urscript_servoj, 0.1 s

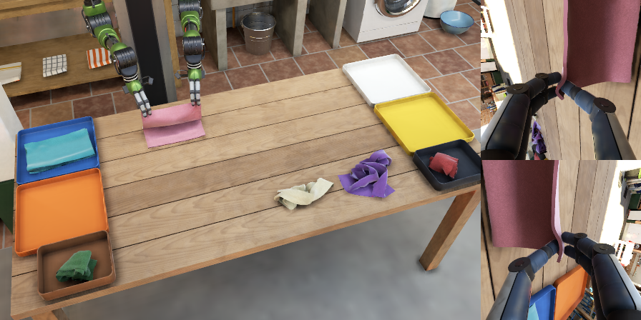R joints -12 7 94 1 -94 -3, 611 -101 146, 71 19 -68, 66 17 73, 1, tips 0 -8 147, 12 9 147, -12 11 148. L joints -11 7 94 0 -94 -5, 613 112 148, 71 -19 -68, -66 18 -73, 0, tips 0 7 145, 12 -8 147, -12 -7 147. Torso joints 748. Base. Camera 2057 -150 1393, -64 20 -74, 31 95 0
servoj([-0.2103, 0.1211, 1.6427, 0.0092, -1.6359, -0.0491]) # right
rq_move(254) # right
set_thumb([0.000, -0.008, 0.147]) # right
set_index([0.012, 0.009, 0.147]) # right
set_middle([-0.012, 0.011, 0.148]) # right
servoj([-0.1870, 0.1232, 1.6460, 0.0059, -1.6446, -0.0789]) # left
rq_move(255) # left
set_thumb([0.000, 0.007, 0.145]) # left
set_index([0.012, -0.008, 0.147]) # left
set_middle([-0.012, -0.007, 0.147]) # left
set_torso([0.748])
set_base([0.000, 0.000, 0.0000])

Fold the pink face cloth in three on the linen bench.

servoj([-0.1925, 0.2245, 1.4592, 0.0125, -1.5756, -0.0673]) # right
rq_move(255) # right
set_thumb([0.000, 0.004, 0.141]) # right
set_index([0.012, 0.000, 0.144]) # right
set_middle([-0.012, 0.001, 0.144]) # right
servoj([-0.1738, 0.2245, 1.4641, 0.0054, -1.5823, -0.0927]) # left
set_thumb([0.000, 0.001, 0.142]) # left
set_index([0.012, -0.002, 0.145]) # left
set_middle([-0.012, -0.001, 0.144]) # left
set_base([0.000, 0.000, 0.0003])
